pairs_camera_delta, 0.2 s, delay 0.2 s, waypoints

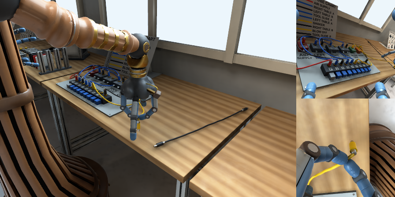R -35 78 819, 0 90 44, -99 -6 12, 0, tips 0 -8 165, 121 0 174, 0 10 165, -121 0 174. L -663 -279 1167, 98 -10 16, 4 -71 -71, 195, tips 0 110 179, 110 0 179, 0 -109 179, -109 0 179. Camera 505, 0 -90 -44

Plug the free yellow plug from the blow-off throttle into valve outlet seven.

R: position x=+0 y=+0 z=+0 thumb thumb_x=+0 thumb_y=+6 thumb_z=-5 index index_x=+1 index_y=+0 index_z=+0 middle middle_x=+0 middle_y=-10 middle_z=-7 ring ring_x=+0 ring_y=+0 ring_z=+0 | L: position x=+0 y=+0 z=+0 rotation rx=-0.1 ry=+0.0 rz=+0.0 thumb thumb_x=+0 thumb_y=+1 thumb_z=+0 index index_x=+0 index_y=+0 index_z=+1 middle middle_x=+0 middle_y=+0 middle_z=+0 ring ring_x=-1 ring_y=+0 ring_z=+0
